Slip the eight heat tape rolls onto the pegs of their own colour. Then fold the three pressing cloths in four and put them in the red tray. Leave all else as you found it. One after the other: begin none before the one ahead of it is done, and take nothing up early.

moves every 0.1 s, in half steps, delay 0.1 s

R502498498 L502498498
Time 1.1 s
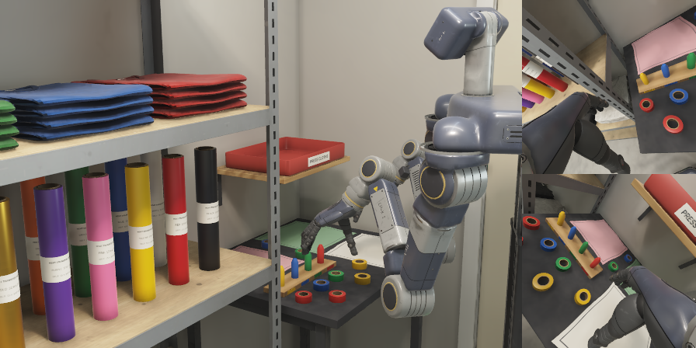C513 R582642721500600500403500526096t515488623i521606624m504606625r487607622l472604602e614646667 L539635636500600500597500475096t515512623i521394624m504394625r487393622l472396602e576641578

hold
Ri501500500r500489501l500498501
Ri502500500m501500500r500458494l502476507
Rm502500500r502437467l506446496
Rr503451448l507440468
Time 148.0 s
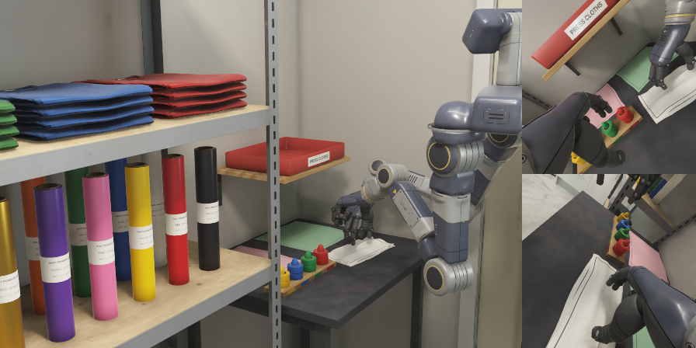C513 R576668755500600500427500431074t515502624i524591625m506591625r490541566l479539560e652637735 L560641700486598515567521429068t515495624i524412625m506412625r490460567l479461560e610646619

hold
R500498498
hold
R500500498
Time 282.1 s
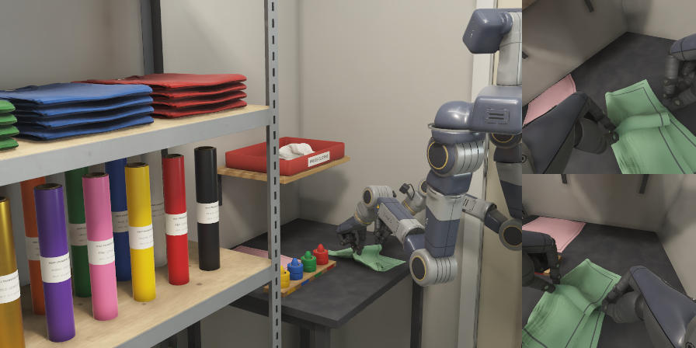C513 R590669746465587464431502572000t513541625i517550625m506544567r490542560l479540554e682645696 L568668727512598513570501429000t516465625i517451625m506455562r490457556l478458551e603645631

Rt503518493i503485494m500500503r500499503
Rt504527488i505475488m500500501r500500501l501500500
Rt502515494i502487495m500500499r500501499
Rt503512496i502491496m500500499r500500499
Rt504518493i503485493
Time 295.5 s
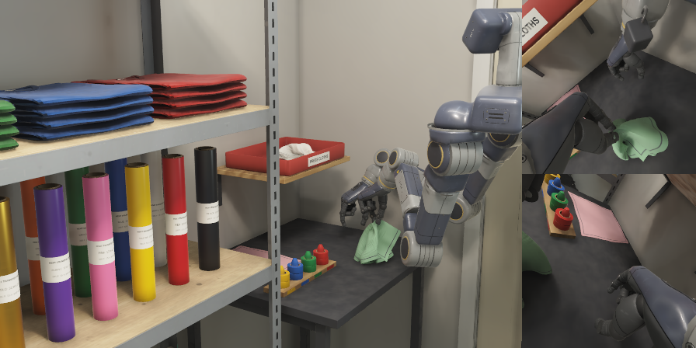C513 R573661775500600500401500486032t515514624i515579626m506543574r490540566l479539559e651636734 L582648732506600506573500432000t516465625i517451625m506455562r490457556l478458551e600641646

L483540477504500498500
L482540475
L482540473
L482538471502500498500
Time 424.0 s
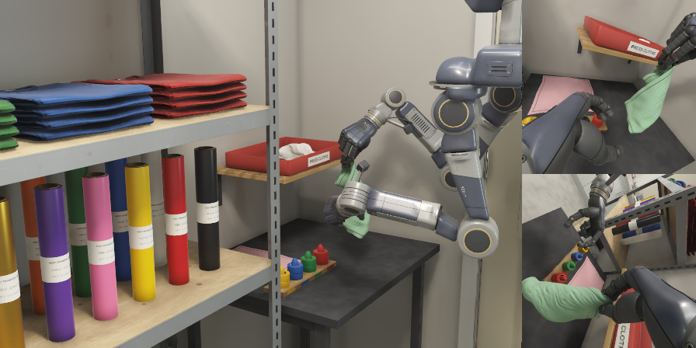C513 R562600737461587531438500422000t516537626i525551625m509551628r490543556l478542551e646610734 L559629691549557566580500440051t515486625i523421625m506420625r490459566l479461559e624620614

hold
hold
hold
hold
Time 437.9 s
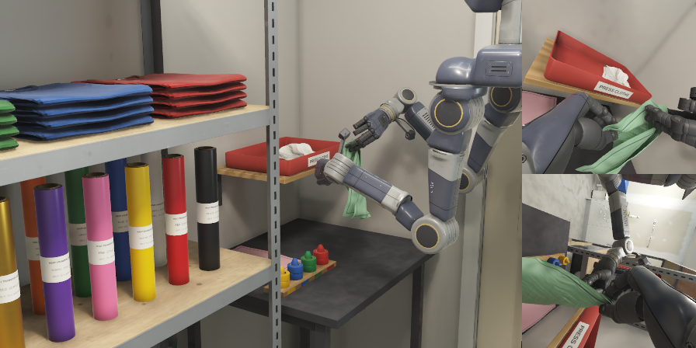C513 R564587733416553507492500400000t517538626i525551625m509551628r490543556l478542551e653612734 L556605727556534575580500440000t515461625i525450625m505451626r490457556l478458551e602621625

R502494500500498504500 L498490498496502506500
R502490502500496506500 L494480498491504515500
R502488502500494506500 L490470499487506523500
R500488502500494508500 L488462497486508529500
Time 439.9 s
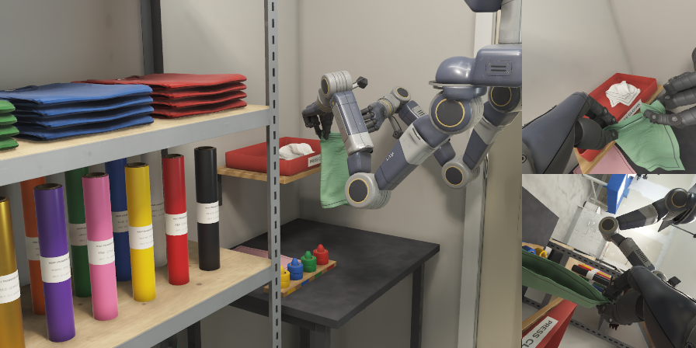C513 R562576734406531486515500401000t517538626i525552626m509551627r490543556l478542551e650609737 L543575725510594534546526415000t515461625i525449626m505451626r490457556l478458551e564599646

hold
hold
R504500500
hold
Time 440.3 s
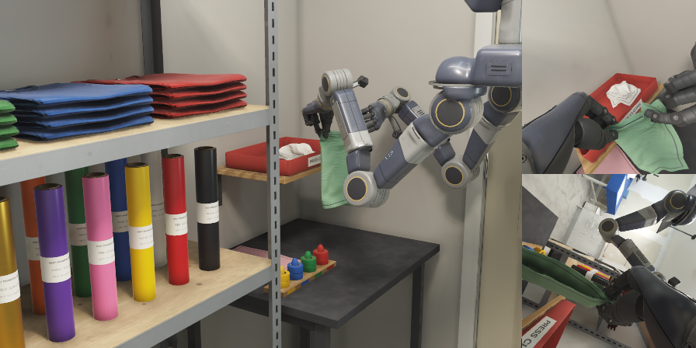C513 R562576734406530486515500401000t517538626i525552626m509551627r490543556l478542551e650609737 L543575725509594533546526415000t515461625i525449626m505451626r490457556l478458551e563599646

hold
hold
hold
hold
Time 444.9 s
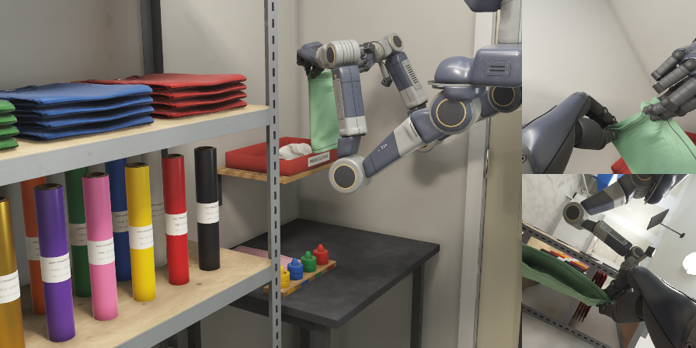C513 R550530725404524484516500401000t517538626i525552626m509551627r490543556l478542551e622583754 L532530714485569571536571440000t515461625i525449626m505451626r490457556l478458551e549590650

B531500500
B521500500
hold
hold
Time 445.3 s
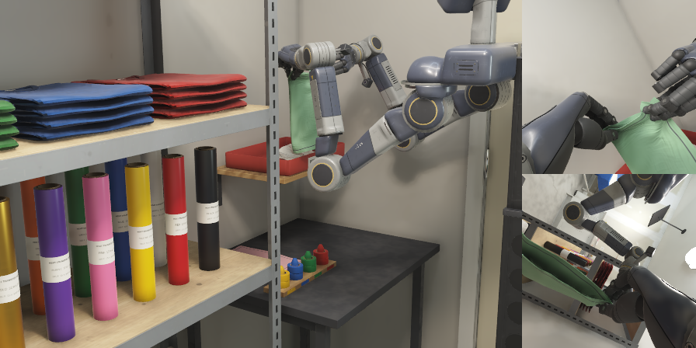C513 R537532735404525484517499401000t517538626i525552626m509551627r490543556l478542551e614583760 L519532724485569570537570439000t515461625i525449626m505451626r490457556l478458551e541590656

hold
hold
hold
hold
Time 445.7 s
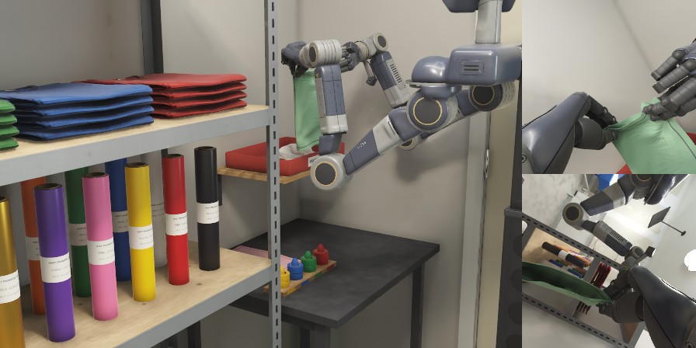C513 R541530732404524484517500401000t517538626i525552626m509551627r490543556l478542551e615583760 L523530721485569571536571440000t515461625i525449626m505451626r490457556l478458551e542590655

hold
hold
hold
hold
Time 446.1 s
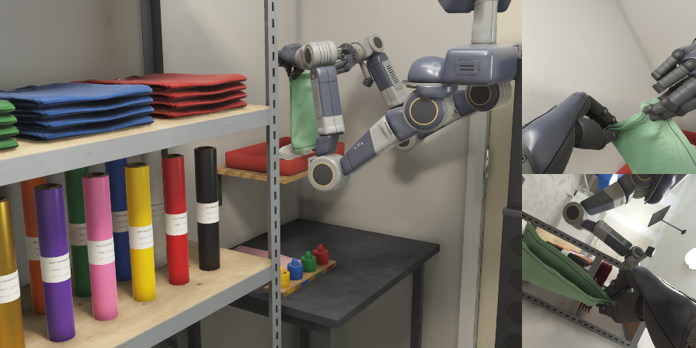C513 R540531733404524484517500401000t517538626i525552626m509551627r490543556l478542551e615583760 L521531722485569571537570439000t515461625i525449626m505451626r490457556l478458551e542590655

R502500500500500500500 L502500500500500500500
hold
hold
hold
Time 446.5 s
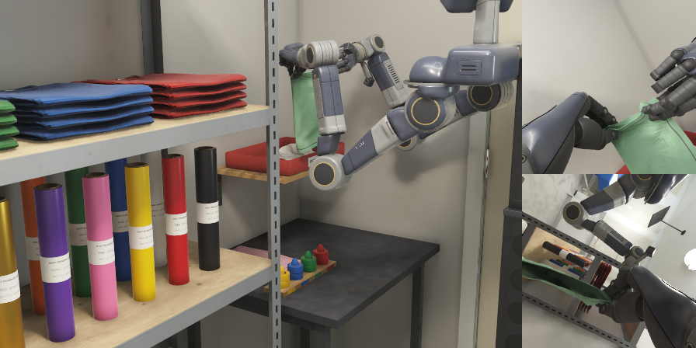C513 R540531733404524484517500401000t517538626i525552626m509551627r490543556l478542551e615583760 L521531722485569571537570439000t515461625i525450626m505451626r490457556l478458551e542590655

hold
hold
hold
hold
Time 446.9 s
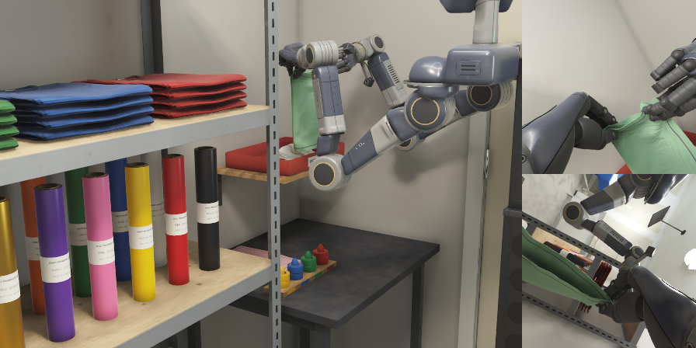C513 R540531733404524484517500401000t517538626i525552626m509551627r490543556l478542551e615583760 L522531722485569571537570439000t515461625i525450626m505451626r490457556l478458551e542590655

hold
hold
hold
R504498498
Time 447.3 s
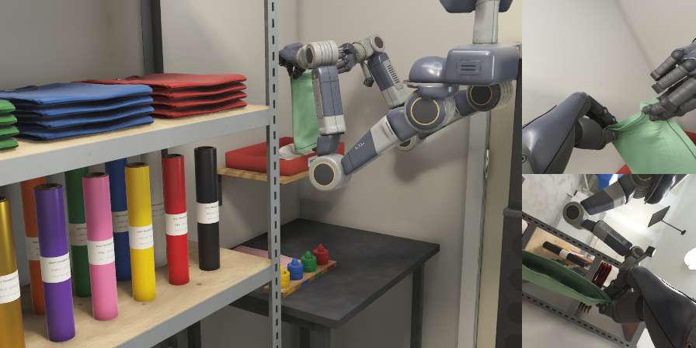C513 R540531733404524484517500401000t517538626i525552626m509551627r490543556l478542551e615583760 L521531722485569571537570439000t515461625i525450626m505451626r490457556l478458551e542590655

hold
hold
hold
hold
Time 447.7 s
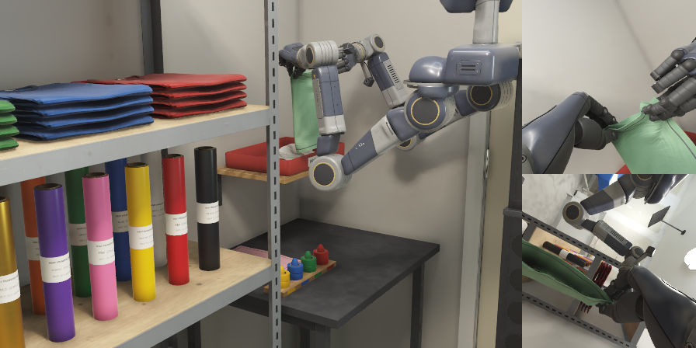C513 R540531733404524484517500401000t517538626i525552626m509551627r490543556l478542551e615583760 L521531722485569571537570439000t515461625i525450626m505451626r490457556l478458551e542590655

L502498498
hold
hold
hold
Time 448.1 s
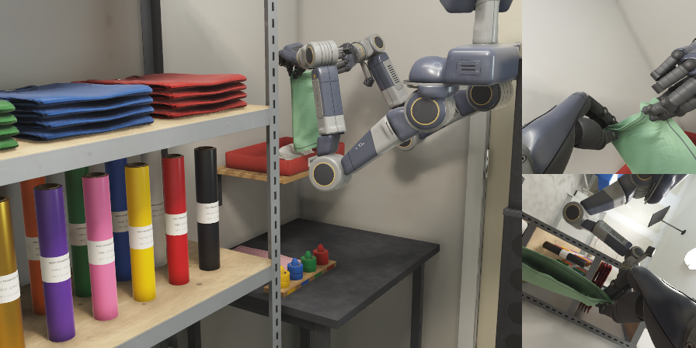C513 R540531733404524484517500401000t517538626i525552626m509551627r490543556l478542551e615583760 L521531722485569571537570439000t515461625i525450626m505451626r490457556l478458551e542590655

hold
hold
hold
hold
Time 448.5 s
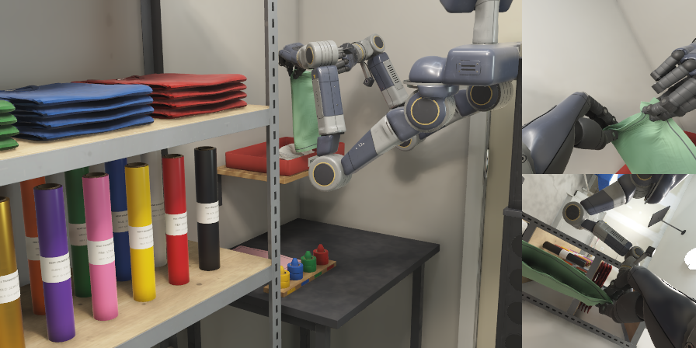C513 R540531733404524484517500401000t517538626i525552626m509551627r490543556l478542551e615583760 L521531722485569571537570439000t515461625i525450626m505451626r490457556l478458551e542590655

hold
hold
hold
hold
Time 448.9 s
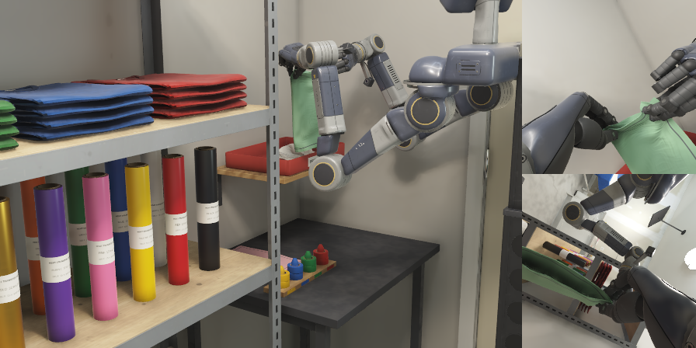C513 R540531733404524484517500401000t517538626i525552626m509551627r490543556l478542551e615583760 L521531722485569571537570439000t515461625i525450626m505451626r490457556l478458551e542590655

hold
hold
hold
hold
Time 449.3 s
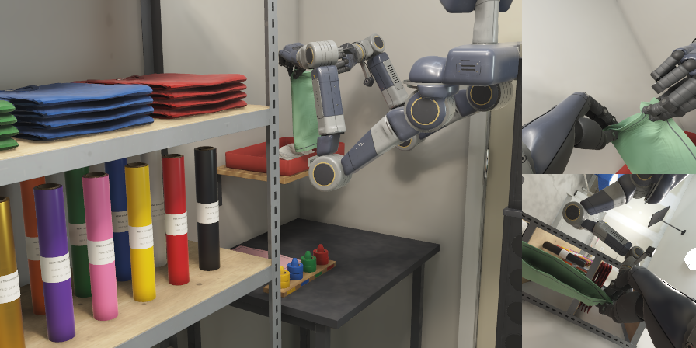C513 R540531733404524484517500401000t517538626i525552626m509551627r490543556l478542551e615583760 L521531722485569571537570439000t515461625i525450626m505451626r490457556l478458551e542590655

R498500502 L496498498
R490500505 L488500501
R484502505500498500500 L482500503500498500500
R480504505500498498500 L478500503
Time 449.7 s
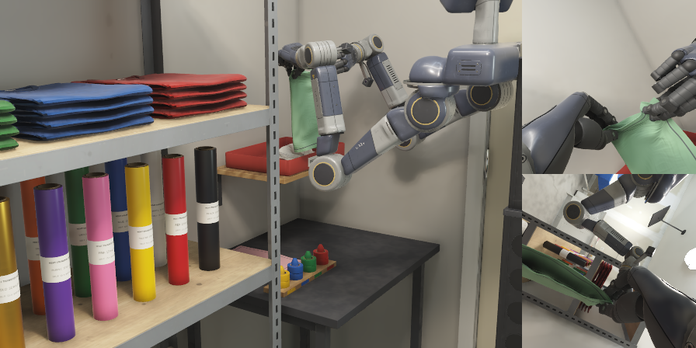C513 R538531734404524484517500401000t517538626i525552626m509551627r490543556l478542551e614582759 L520531722485569571537570439000t515461625i525450626m505451626r490457556l478458551e542589655

R478504507500498498500 L478502505500498500500
R478506507 L478504505500496502500
R480504507502498500500 L478506507
R481504509 L479506509500498500500
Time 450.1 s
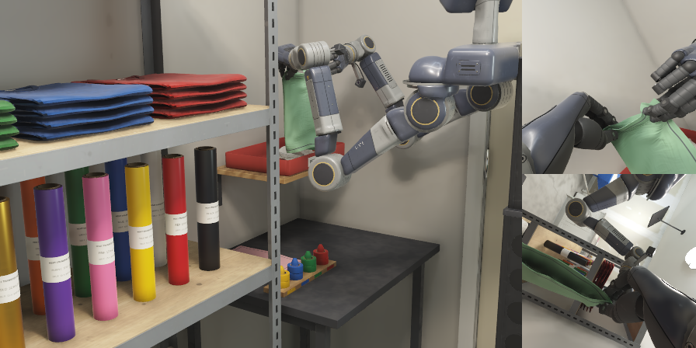C513 R532533735405525482518499402000t517538626i525552626m509551627r490543556l478542551e612580759 L515532724483569570538570440000t515461625i525450626m505451626r490457556l478458551e542590655

R483506511500498500500 L481508511
R485510515 L483510513
R487512517 L485512513498498500500
R487512517 L487510513498498498500
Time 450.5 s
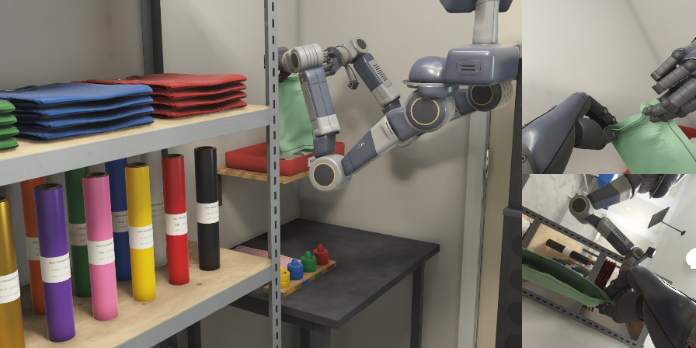C513 R528535738405525481520499402000t517538626i525552626m509551627r490543556l478542551e611580759 L510534727483569570539570440000t515461625i525450626m505451626r490457556l478458551e542590655

R489512515 L489510515498500498500
R491512517 L489512515
R493514516 L491516517498500500500
R493514516 L491518517498500498500
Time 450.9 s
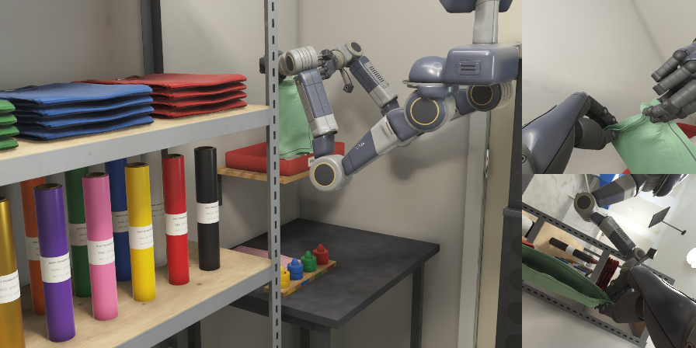C513 R525538742405525481520499402000t517538626i525552626m509551627r490543556l478542551e611580759 L507537731484571569540569439000t515461625i525450626m505451626r490457556l478458551e543591656

R493514514 L491514513498500498500
R495512512 L493512510
R496508508 L494508506498500500500
R496506506 L494506504
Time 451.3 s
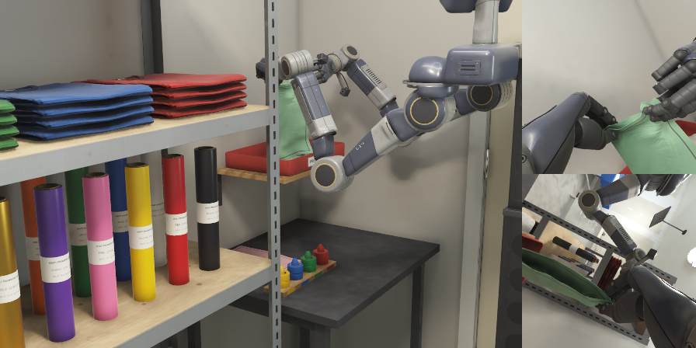C513 R523541745405525481520499402000t517538626i525552626m509551627r490543556l478542551e612580759 L505541734485572568540567438000t515461625i525450626m505451626r490457556l478458551e544591657

hold
hold
hold
hold
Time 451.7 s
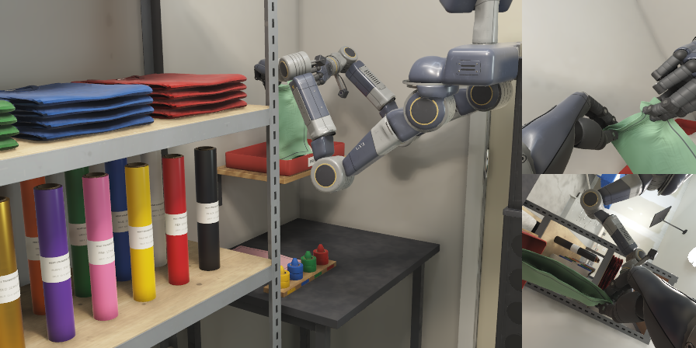C513 R522542746405525481520499402000t517538626i525552626m509551627r490543556l478542551e612580759 L504541734485572567540567437000t515461625i525450626m505451626r490457556l478458551e544591657

hold
hold
hold
hold
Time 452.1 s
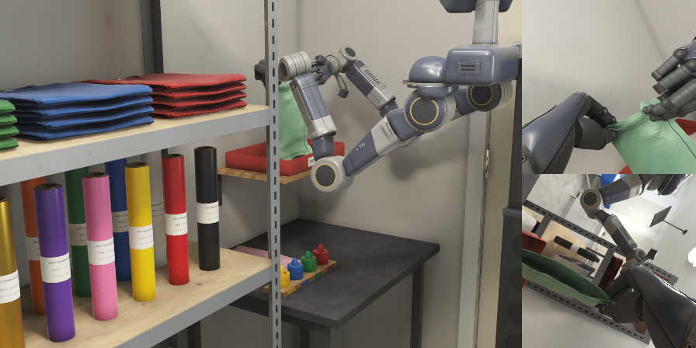C513 R522542746405525481520499402000t517538626i525552626m509551627r490543556l478542551e612580759 L504541734485572567540567437000t515461625i525450626m505451626r490457556l478458551e544591657

hold
hold
hold
hold
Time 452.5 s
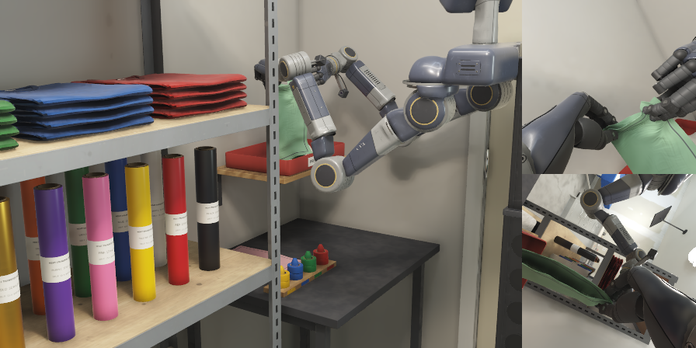C513 R522542746405525481520499402000t517538626i525552626m509551627r490543556l478542551e612580759 L504541734485572567540567437000t515461625i525450626m505451626r490457556l478458551e544591657

hold
hold
hold
hold
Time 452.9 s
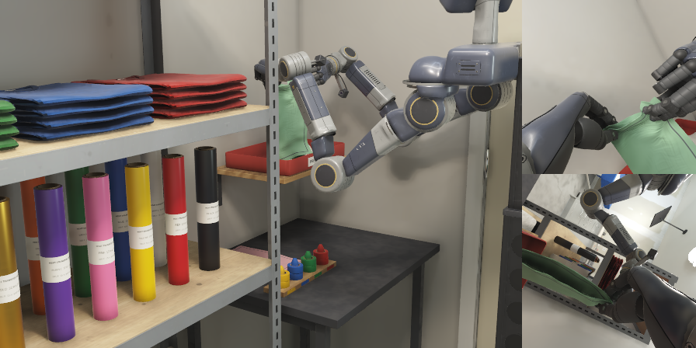C513 R522542746405525481520499402000t517538626i525552626m509551627r490543556l478542551e612580759 L504541734485572567540567437000t515461625i525450626m505451626r490457556l478458551e544591657

hold
hold
hold
hold
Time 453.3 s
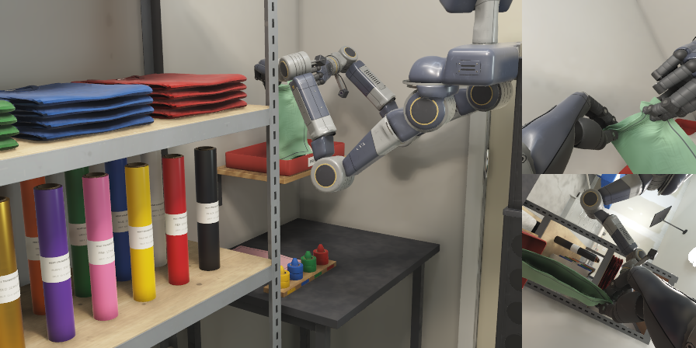C513 R522542746405525481520499402000t517538626i525552626m509551627r490543556l478542551e612580759 L504541734485572567540567437000t515461625i525450626m505451626r490457556l478458551e544591657

R500502504500498498500 L498500504
R497504512 L495502512
R491506519500496500500 L489506519498500498500
R487510523 L485510521
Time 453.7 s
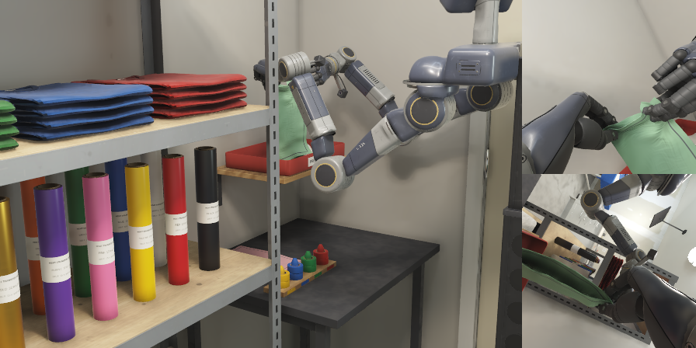C513 R521542747405526480521499402000t517538626i525552626m509551627r490543556l478542551e611578760 L503542736485573567540566437000t515461625i525450626m505451626r490457556l478458551e543590658

R487516521502496500500 L487516521498498500500
R491520517 L491522517498498500500
R495524512 L493526514498500498500
R497526512 L493526512
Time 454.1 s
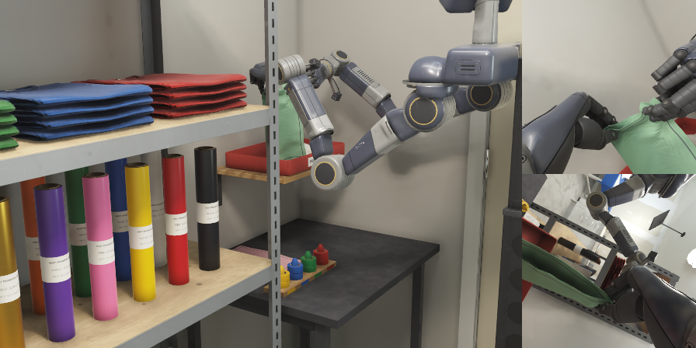C513 R518546752406526477523500403000t517538626i525552626m509551627r490543556l478542551e610576760 L500546741485574566542565436000t515461625i525450626m505451626r490457556l478458551e544591658

R495526514500502498500 L491526513498500498500
R491526517500504498500 L491526515
R491524517500506498500 L491524517496500498500
R493524516502506498500 L491524519496500498500
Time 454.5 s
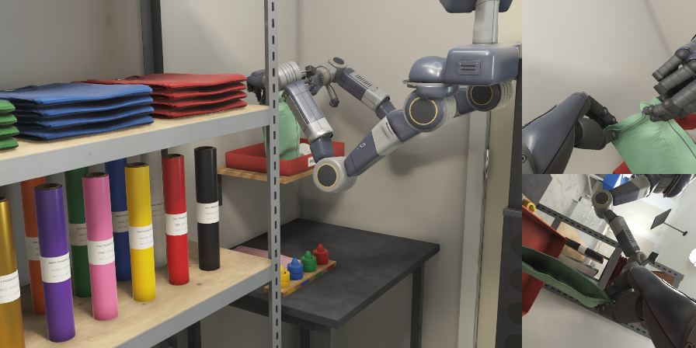C513 R516552755406527479522499402000t517538626i525552626m509551627r490543556l478542551e611578760 L498552745487575564542563435000t515461625i525450626m505451626r490457556l478458551e546592659

R493524516502506498500 L491524517496500498500
R493524516500506496500 L489524517
R493524516500506496500 L487522517498500498500
R491522517502508496500 L489522515
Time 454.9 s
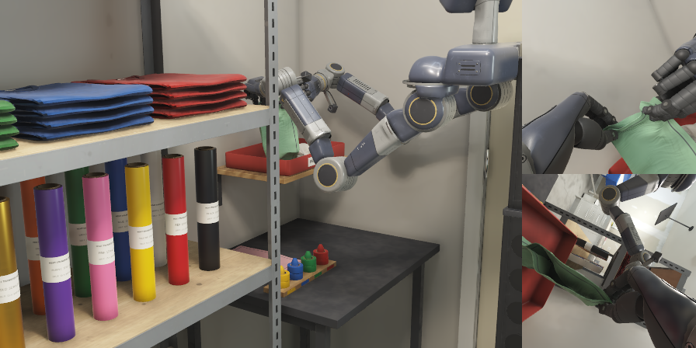C513 R514558759406529483517499402000t517538626i525552626m509551627r490543556l478542551e611578760 L495558749488577562543560433000t515461625i525450626m505451626r490457556l478458551e546592660

R491522517502508496500 L491520517498500498500
R491520515502508496500 L491520517
R491522515500508498500 L489518517498498500500
R489522517500508498500 L489520517
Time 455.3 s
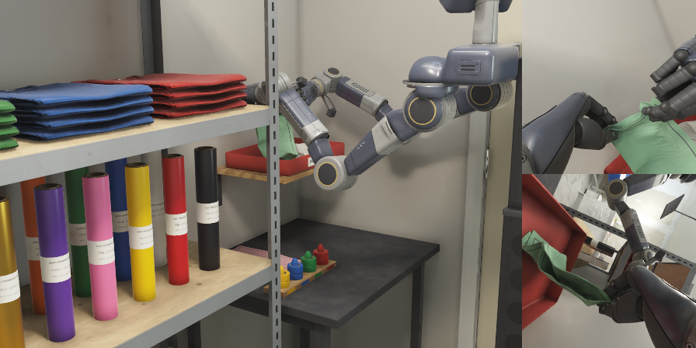C513 R511563763406531489512500401000t517538626i525552626m509551627r490543556l478542551e612578760 L493563753489579561544559432000t515461625i525450626m505451626r490457556l478458551e546591661

R489524517502506496500 L489520517498500500500
R491522517502506496500 L487522517
R493520516502508494500 L487522517498500500500
R493520516500510494500 L489522515
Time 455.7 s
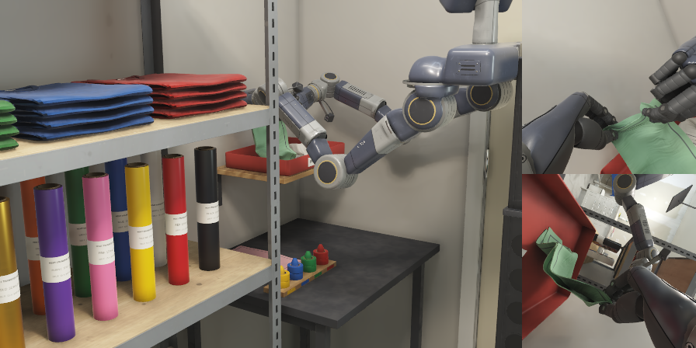C513 R508569768406534494507500400000t517538626i525552626m509551627r490543556l478542551e611578760 L490568757490580559544557431000t515461625i525450626m505451626r490457556l478458551e546590662

R491520517500510494500 L489520515500500498500
R491522515500510492500 L489520515
R491520513502510492500 L489520515
R491518513502510494500 L489520513
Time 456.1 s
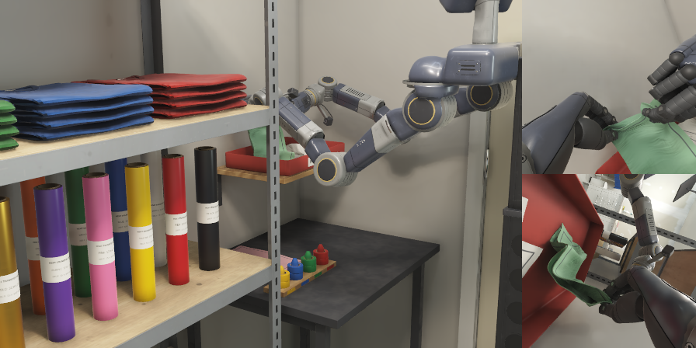C513 R505574771408539500500499400000t517538626i525552626m509551627r490543556l478542551e611577760 L487573761491580559545556431000t515461625i525450626m505451626r490457556l478458551e546589664

R493518512502508494500 L491518513498500500500
R495516510500508494500 L493516512
R496512508500506496500 L495514508
R498508506500504496500 L494510504
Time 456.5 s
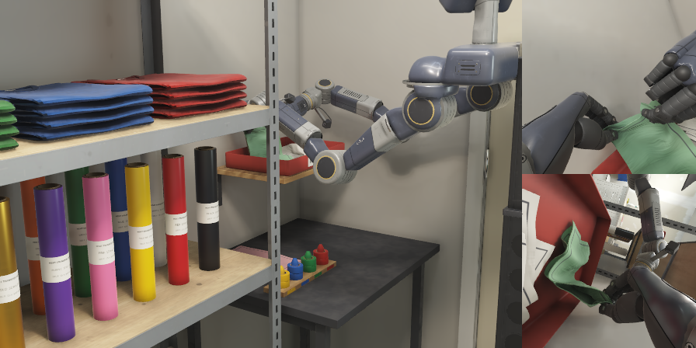C513 R503578774410543505494499400000t517538626i525552626m509551627r490543556l478542551e610576760 L485578765491581558545555430000t515461625i525450626m505451626r490457556l478458551e546588665

hold
R504500500502502500500
hold
hold
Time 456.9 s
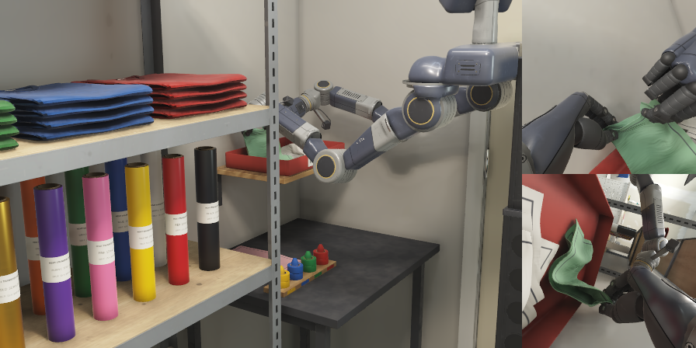C513 R503579775410543507492500400000t517538626i525552626m509551627r490543556l478542551e610576760 L485579766491581558545555430000t515461625i525450626m505451626r490457556l478458551e546588665

R504490500 L500490496
R502482502500500502500 L500482496502498502500
R502474502 L500472496
R504468502500500504500 L500466496504500502500
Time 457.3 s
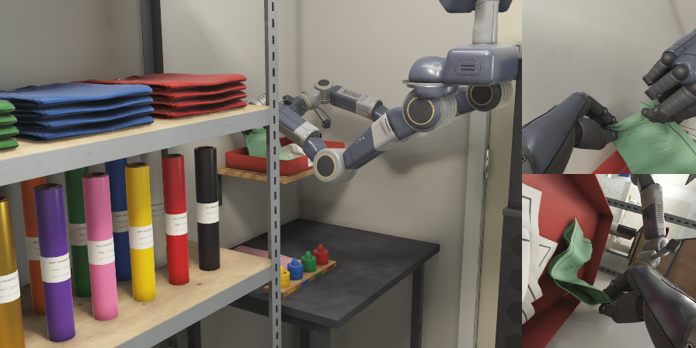C513 R502577776410543507492500400000t517538626i525552626m509551627r490543556l478542551e610575760 L484577766490580559545556431000t515461625i525450626m505451626r490457556l478458551e546587666

R504462502 L498460498504500502500
R504462502500500504500 L498462498504500504500
R502464502500500504500e499478510 L500462498
R504464502500500504500 L502462498504500502500
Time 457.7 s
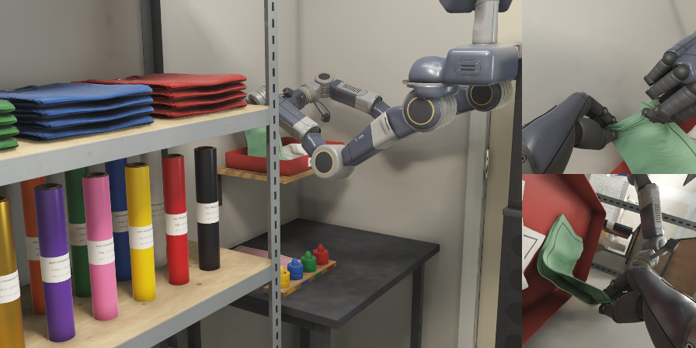C513 R502570776409540507493500400000t517538626i525552626m509551627r490543556l478542551e609572762 L484570766489579561544559432000t515461625i525450626m505451626r490457556l478458551e544584667

R504468502500502504500 L502466498504500502500
R504472500 L502470498
R504476500500500502500 L502474498502500502500
R504480500 L502480496502500502500
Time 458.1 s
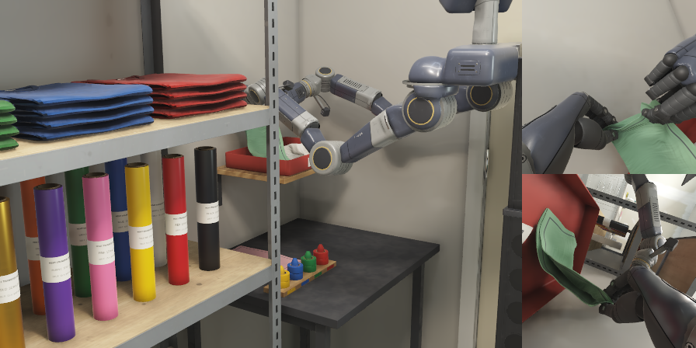C513 R502564777408538508492500400000t517538626i525552626m509551627r490543556l478542551e609569763 L484563767488577562543560433000t515461625i525450626m505451626r490457556l478458551e544582668

R504488500500500502500 L502488496
hold
hold
hold
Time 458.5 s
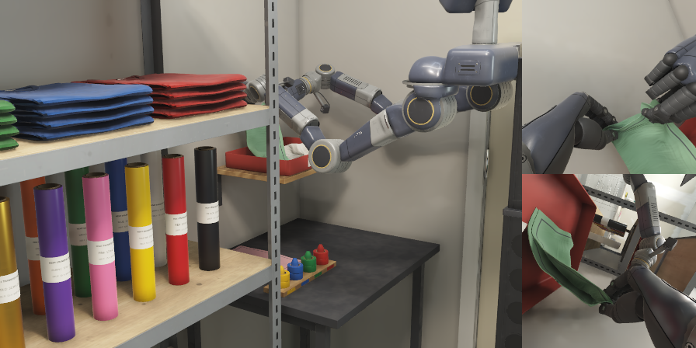C513 R502562777407537507492499400000t517538626i525552626m509551627r490543556l478542551e609569763 L484562767488577563543561434000t515461625i525450626m505451626r490457556l478458551e543582668

R506504500 L502504498
R506512502500500498500 L502512498
R504522502500502496500 L502520498
R504528502 L502524498
R504530502500502496500 L502528500
